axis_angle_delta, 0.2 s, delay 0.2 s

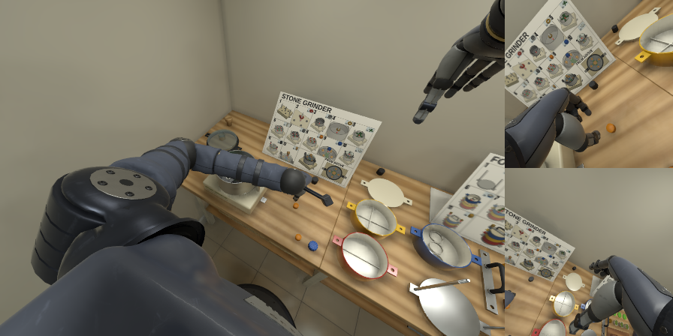R 550 2 517, 0 0 -100, 100 0 0, 96, tips 15 -12 123, 21 106 124, 4 106 125, -13 107 122, -28 104 102. L 498 148 98, -1 1 -100, -100 -9 0, 19, tips 15 -23 124, 15 -71 126, 7 -43 74, -10 -40 66, -21 -39 60. Base. Head 40 52. Camera 109 48 712, 48 40 -78, 64 -77 0

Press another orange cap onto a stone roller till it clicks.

right position: 0.0 0.0 0.0; thumb: 0.0 0.0 0.0
left position: 0.0 -0.8 -4.7; rotation: -0.71 -0.45 -0.55 0.6; gripper: 1.9; thumb: 0.0 0.0 0.0; index: 0.0 0.0 0.0; middle: 0.0 0.0 0.0; ring: 0.0 0.0 -0.1; little: 0.0 0.0 0.0
base: 0.0 0.0 0.0
head: -0.1 0.0
